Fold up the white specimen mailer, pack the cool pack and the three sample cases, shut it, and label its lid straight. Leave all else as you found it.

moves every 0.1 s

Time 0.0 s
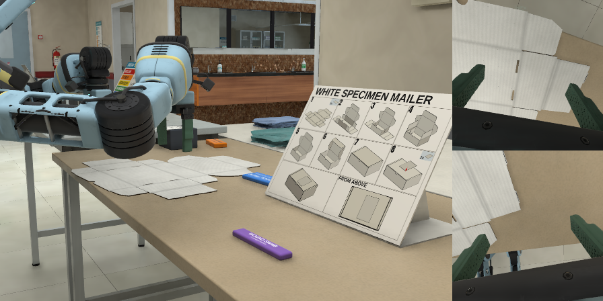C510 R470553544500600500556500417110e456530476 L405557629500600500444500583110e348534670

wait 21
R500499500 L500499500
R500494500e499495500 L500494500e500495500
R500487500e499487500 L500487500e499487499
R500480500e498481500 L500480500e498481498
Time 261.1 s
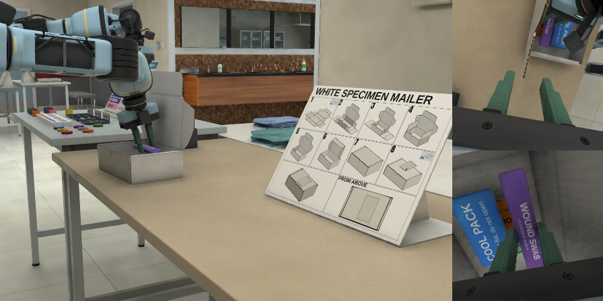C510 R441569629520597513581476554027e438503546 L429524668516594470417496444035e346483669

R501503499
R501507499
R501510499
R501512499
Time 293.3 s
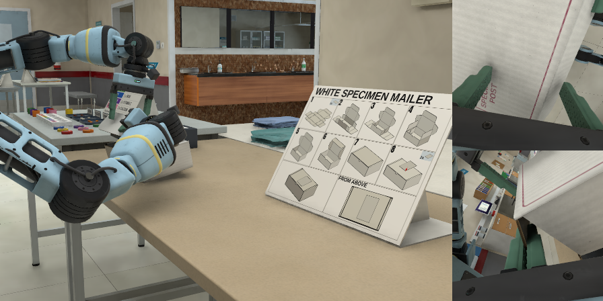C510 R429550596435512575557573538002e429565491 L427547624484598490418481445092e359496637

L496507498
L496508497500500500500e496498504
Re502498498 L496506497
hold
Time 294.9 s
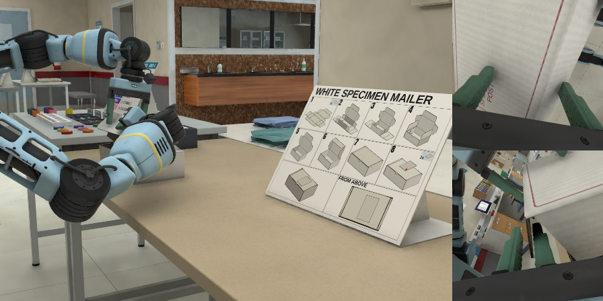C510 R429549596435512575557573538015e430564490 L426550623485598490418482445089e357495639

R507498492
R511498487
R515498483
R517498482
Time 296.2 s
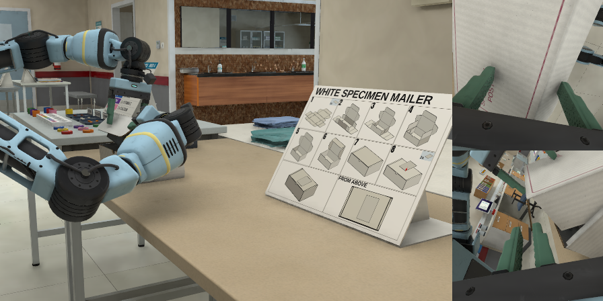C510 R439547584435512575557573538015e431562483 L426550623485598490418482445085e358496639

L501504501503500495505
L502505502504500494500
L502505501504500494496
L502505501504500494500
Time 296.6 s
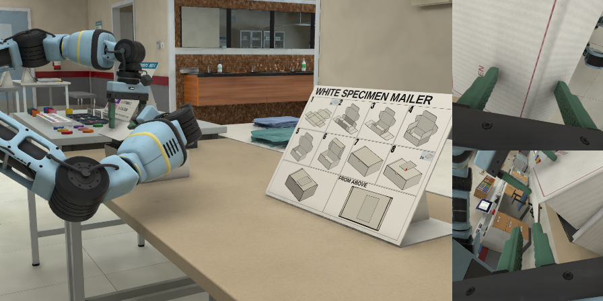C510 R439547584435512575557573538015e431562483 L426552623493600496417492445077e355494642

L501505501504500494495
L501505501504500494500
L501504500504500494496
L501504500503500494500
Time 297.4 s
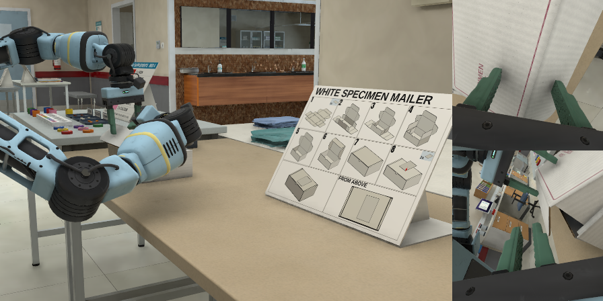C510 R439547584435512575557573538015e431562483 L426554623506600504417507445069e351492646

hold
L500501500 B501500500
L498501499 B503500500
L497501498 B504500500
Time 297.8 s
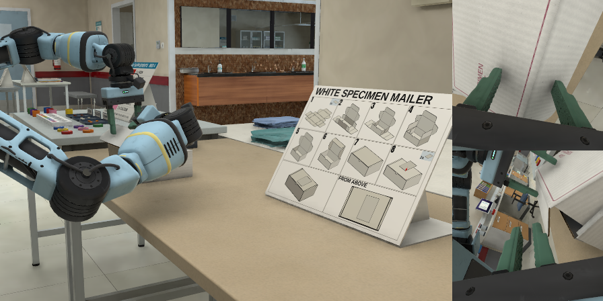C510 R440547584435512575557573538015e432562483 L426554623506600503417507445069e351492647

L496501497 B506500500
L494501496 B508500500
L493501496 B509500500
L492501495 B510500500
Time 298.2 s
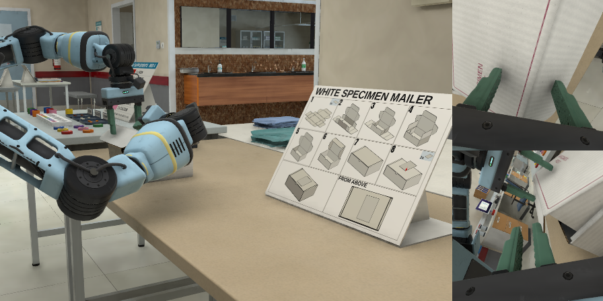C510 R443547586435512575557573538015e434562485 L426555623506600503417507445068e352491650

L491500494 B512500500
L490500493 B513500500
L489501493 B514500500
L488501492 B514500500
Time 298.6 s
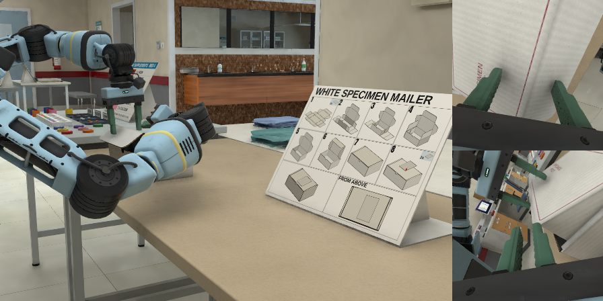C510 R448547590435512575557573538015e439562488 L426554623506600504417507445068e354490655

L487501492 B515500500
L487501492 B516500501
L488501492 B516500501
L488501492 B516500500
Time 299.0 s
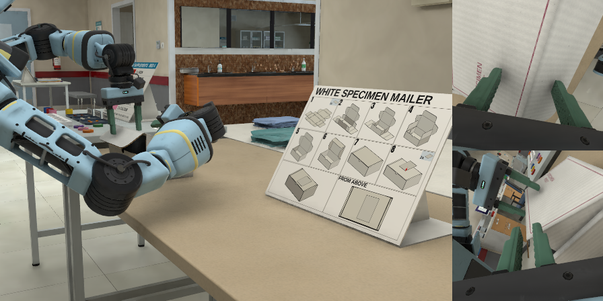C510 R453547594435512575557573538015e445562492 L426555624506600503417507444069e357489660

L487500492 B516500500
L487500492 B515500500
L488501492 B515500500
L488501492 B514500500
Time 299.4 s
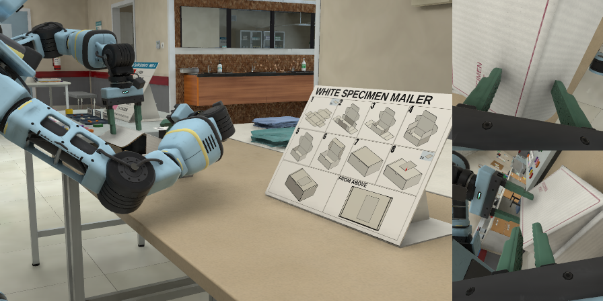C510 R459547597435512575557573538015e451562496 L426555624506600504417507445068e361487665

L489501493 B513500500
L490500494 B513500500
L491500494e497494499 B512500500
L492501495 B510500500
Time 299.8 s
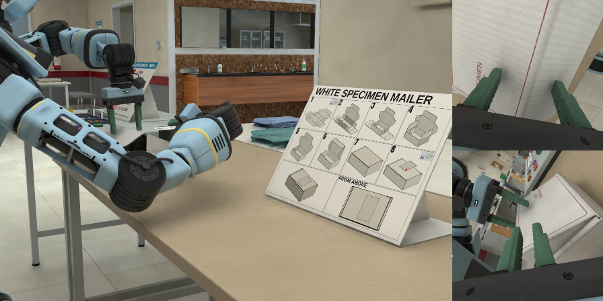C510 R463547601435512575557573538015e455562499 L426555624506600504417507444068e364486669

L493501495 B508500500
L495500496 B507500500
L496500497 B505500500
L498500498 B503500500
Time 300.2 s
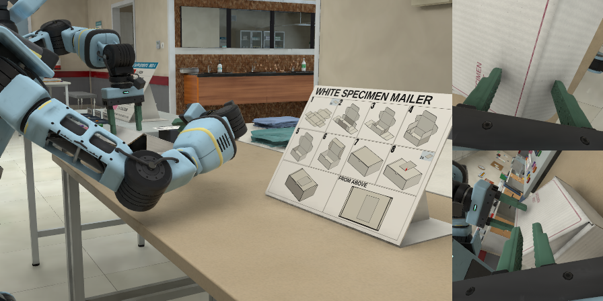C510 R466547602435512575557573538015e458562501 L426555624506600503417507445068e366485671

L499500499 B502500500
hold
hold
hold
R503502502497500502503 L500499500499500501504
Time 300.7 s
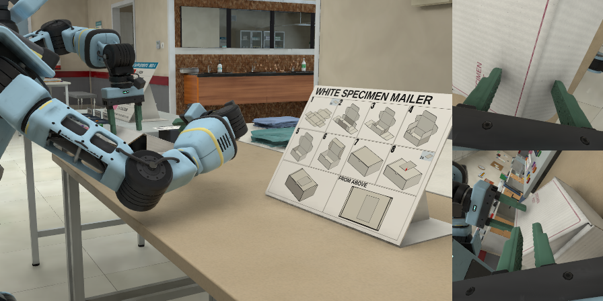C510 R466547602435512575557573538015e458562501 L426555624506600504417507445068e366485671

R507504505494501503495 L500499500499500502500
R511506508491501505500 L500499499498500504500
R513508509489501506493 L501498498497501505500
R513509510488501507500 L502497498497501504500
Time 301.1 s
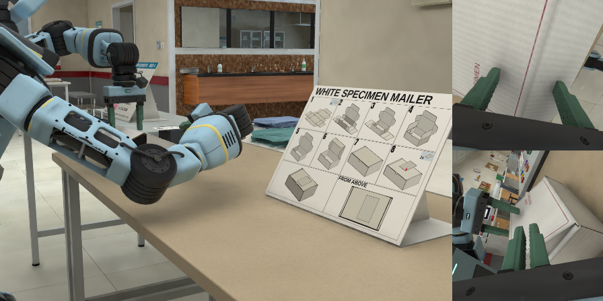C510 R470550605434517573552581527007e461559505 L427554623500600500417500445072e367486671

R512510510487501507500 L502497497497500504506
R510510509487501507500 L502497497497500505500
R509511509488501507493 L504497497497500504507
R508512509488501507500 L506497495498500503500
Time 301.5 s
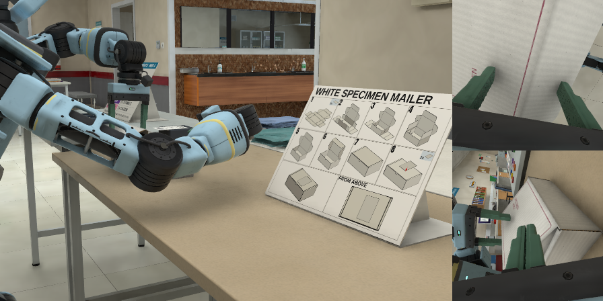C510 R475554609433524570543590510000e463554513 L428552622494600495417492445086e369487670

R507512509488502506500 L507497493499500502503
R505514509489501505500 L507498493
R502515511491501505500 L505499494
R498515515492501504500
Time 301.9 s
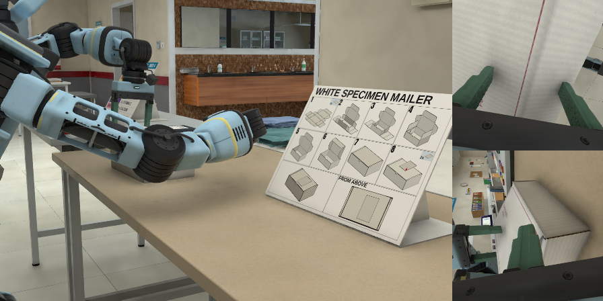C510 R477560614432529567534594494000e463551520 L431551619492600495417490445089e373487667

R495516519493501504500 L501500499
R492517522493501504500
R490517524493501503500
R488514524493501503500
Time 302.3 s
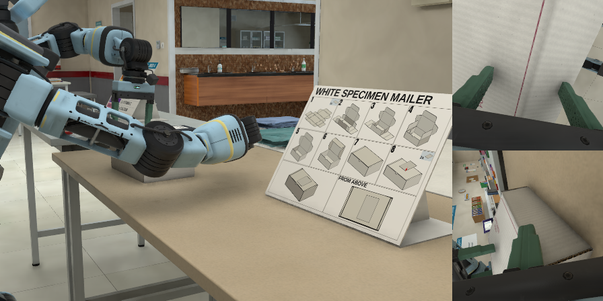C510 R474568623431532564529594483000e461551530 L431551619492600495417490445089e373487667

R486512523494501503500
R484510522496500502500
R483508519e495501511
R485504511e498504500
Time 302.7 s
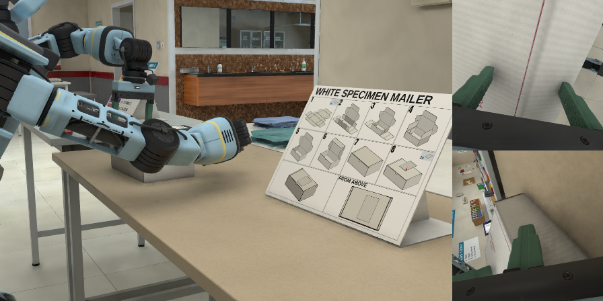C510 R466572633430534562526594477000e458550537 L431551619492600494417490445089e373488667

R489502503
R494501499
hold
L500500500
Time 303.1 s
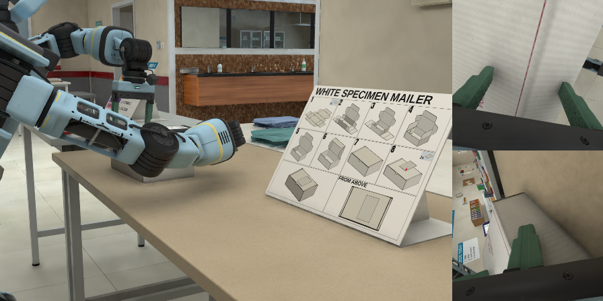C510 R463573633430534562526594477000e458552536 L431551619492600494417490445089e373488667

hold
L500500500501500499496
L501502500503500496500
L503504501505500493495
L503504502505500491500
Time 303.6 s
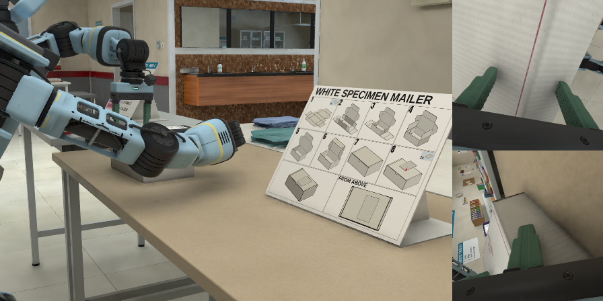C510 R463573633430534562526594477000e458552536 L431552619497600499416497445080e372486667

L502503502505500491496
L502503502505500492500
L503503503506500492495e497491498
L504503503506500492500e497491497
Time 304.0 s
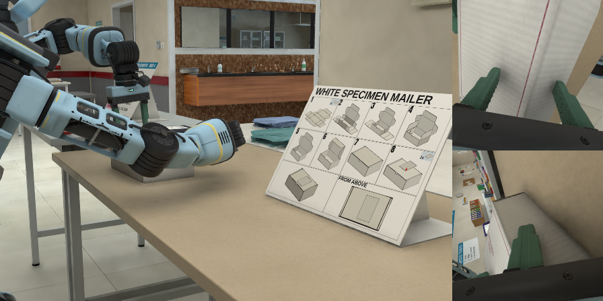C510 R464573633430534563526594477000e458552536 L432553620510599506417512446072e370483667

L504503502505500493500e498494498
hold
L502500501501500498500
hold
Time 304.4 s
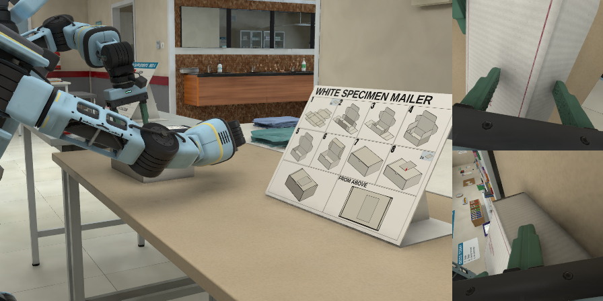C510 R464573633430534563526594477000e458552536 L432553620516598510418519446072e370482666

hold
L502502502502500496495
L503502503504500493500
L504503503506500492492
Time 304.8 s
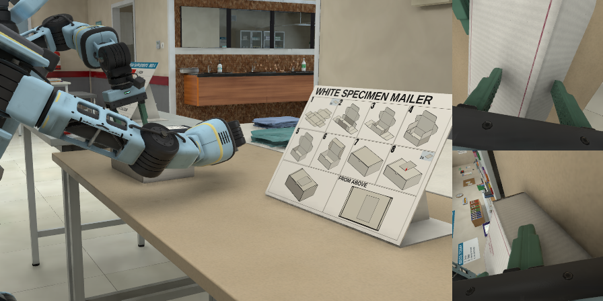C510 R464573633430534563526594477000e458552536 L433554620521597513419524447068e369481666

L505503504506500492500
L505503503505500492494
L504503503505499492500
L503502502504499494500
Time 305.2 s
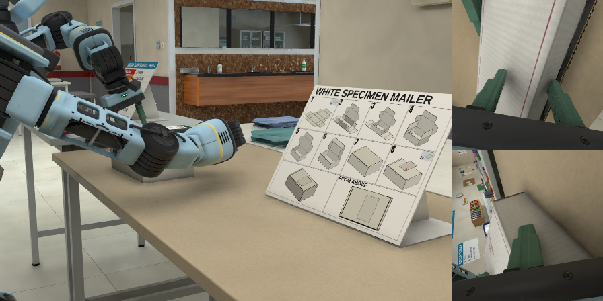C510 R464573633430534563526594477000e458552536 L434555621531593520422537449057e369479665

hold
hold
L501502501501500498500
L500504500502500497500
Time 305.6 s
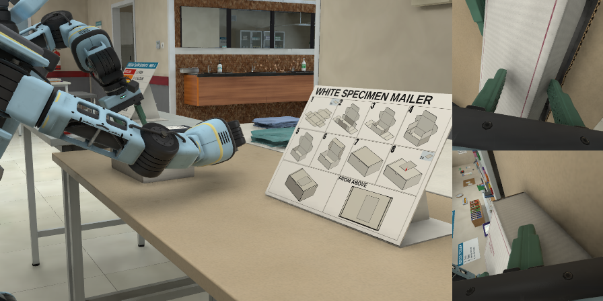C510 R464573633430534563526594477000e458552536 L434555621534591522424540450056e369479665

L500506500504500495500
L500507500504500494500e504497495
L499508500504500494500e504497495
L499508500504500494500
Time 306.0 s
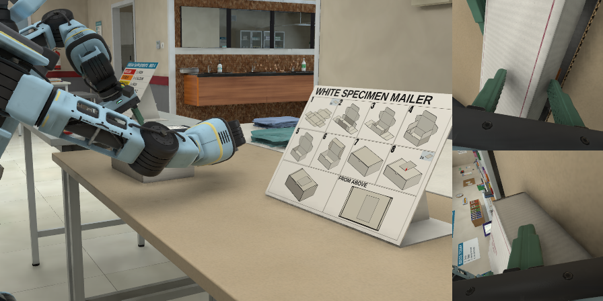C510 R464572633430534563526594477000e458552536 L433558621541587526427549452056e370478664

L500507500504499494500
L500505500503499495500
R499500500 L500503500500500501500
L499501500496500507500
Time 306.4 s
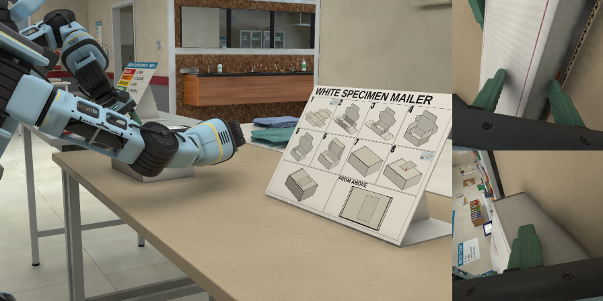C510 R464573633430534563526594477000e458552536 L433560620545585529429553454057e371479663

L499500500493500511500
L499500500492500513503
L498500499491500514500
L497499498491500514505
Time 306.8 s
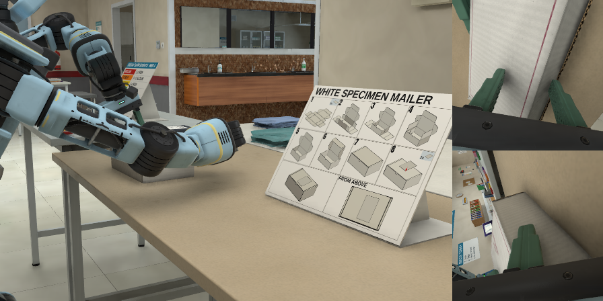C510 R464573633430534563526594477000e458552536 L432559620528594519421534449060e370481665

L496500497491500514500
L496501497491500513505e502508502
L495503497492500512500
L495504497493500510505
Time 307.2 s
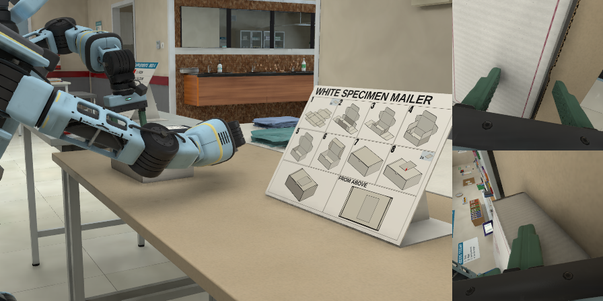C510 R463573633430534562526594477000e458553536 L431559619510599506417512446071e371484667

L495505497495500509500
L496507497496500507500
L496509497497500504500
L498509498
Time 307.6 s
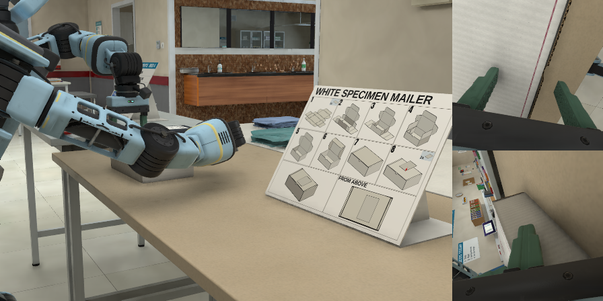C510 R463573633430534562526594477000e458552536 L429561618501600500416501445076e372488667

L498508499
L499508500
L499508500
L499507500
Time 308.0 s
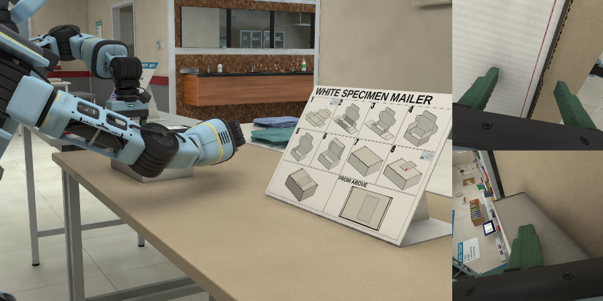C510 R463573633430534562526594477000e458552536 L429564618501600500416501445076e373489667

hold
hold
hold
L500502500
L500503499
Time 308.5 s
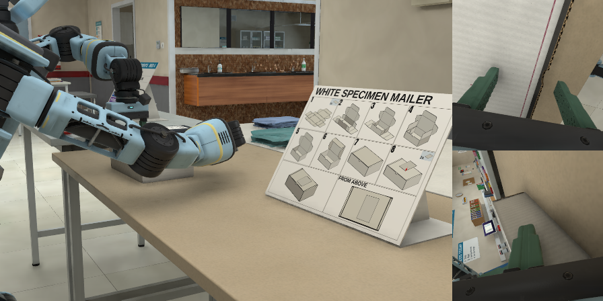C510 R463573633430534562526594477000e458552536 L429565618501600500416501445076e373490668

L500504499
hold
L500502499
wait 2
L500495500500500501503
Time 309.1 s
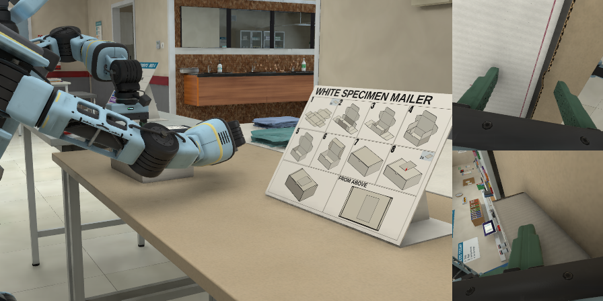C510 R463573633430534562526594477000e458552536 L429566618501600500416501445076e373490667

L499487500500500501494
L499479500
L499475501500501499500
L499476504502502497492e490484501
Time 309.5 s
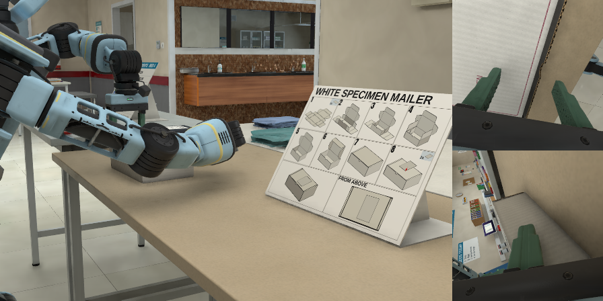C510 R463573633430534562526594477000e458552536 L429558618501600500416501446070e371487667

L497477508504504495500e488482502
L496479512504505494492e485485505
L494480516504505494500
L492483520505505495493
